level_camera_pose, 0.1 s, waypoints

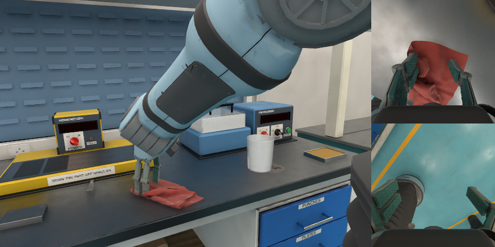R 834 160 411, 0 100 0, 93 0 -37, 120. L -119 315 649, -9 99 12, 43 -7 90, 61. Camera 339, -1 21 98, 100 4 0
R708540353500600500593500463120 L470579412491599512543493590061

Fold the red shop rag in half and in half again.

L470578411494598517543487589046
